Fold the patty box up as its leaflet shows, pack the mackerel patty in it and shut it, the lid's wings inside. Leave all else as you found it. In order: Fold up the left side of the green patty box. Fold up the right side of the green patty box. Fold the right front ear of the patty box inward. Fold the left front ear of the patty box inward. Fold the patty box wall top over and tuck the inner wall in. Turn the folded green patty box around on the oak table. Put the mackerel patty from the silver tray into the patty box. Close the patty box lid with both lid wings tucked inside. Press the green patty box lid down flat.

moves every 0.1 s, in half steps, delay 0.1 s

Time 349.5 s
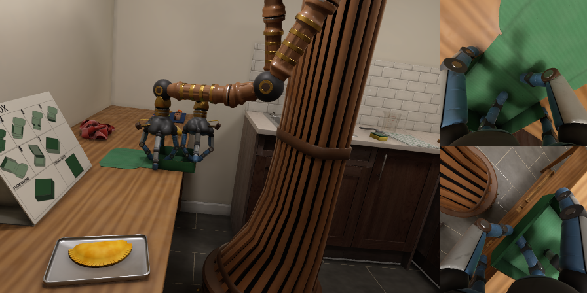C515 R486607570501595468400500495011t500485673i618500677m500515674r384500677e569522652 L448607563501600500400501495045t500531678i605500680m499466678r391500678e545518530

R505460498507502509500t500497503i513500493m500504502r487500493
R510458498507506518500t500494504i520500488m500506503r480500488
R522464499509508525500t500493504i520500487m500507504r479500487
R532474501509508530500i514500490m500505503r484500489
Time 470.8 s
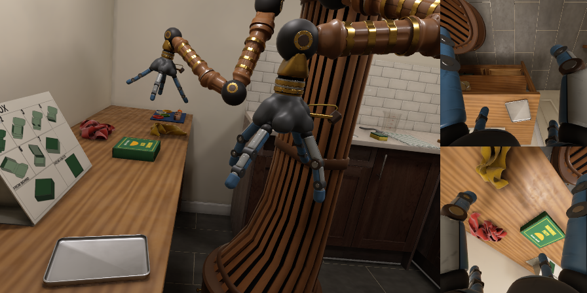C515 R429552637480598498502499400196t500390679i645500659m500610679r356500660e518533587 L535556410500600500574500433195t500609679i645500658m500391678r355500658e636465425

hold
hold
R501500503
hold
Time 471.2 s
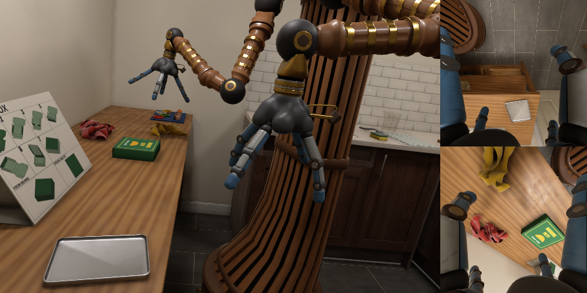C515 R430552639480598499502499400196t500390679i645500659m500610679r356500660e517532585 L535557410500600500574500433195t500609679i645500658m500391678r355500658e636465425

hold
R501502503
hold
R500500504
hold
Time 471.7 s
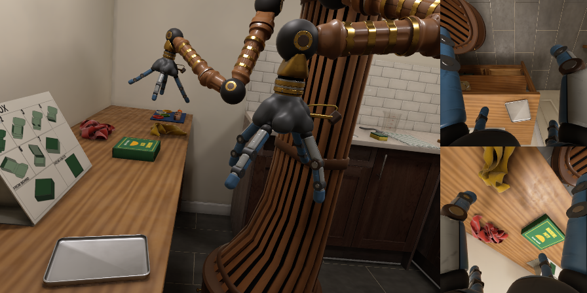C515 R429553639480598499502500400196t500390679i645500659m500610679r356500660e517532585 L535557410500600500574500433195t500609679i645500658m500391678r355500658e636465425

hold
hold
hold
hold
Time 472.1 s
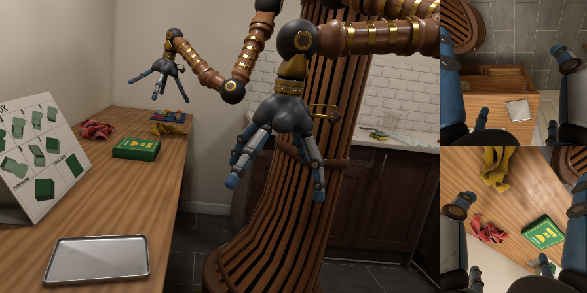C515 R429553639480598499502500400196t500390679i645500659m500610679r356500660e517532586 L535557410500600500574500433195t500609679i645500658m500391678r355500658e636465425

hold
hold
hold
hold
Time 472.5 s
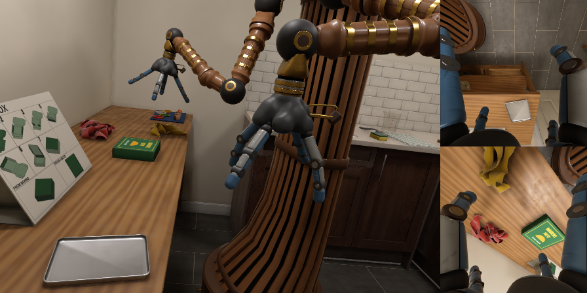C515 R429553639480598499502500400196t500390679i645500659m500610679r356500660e517532586 L535557410500600500574500433195t500609679i645500658m500391678r355500658e636465425

hold
hold
hold
hold
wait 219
done
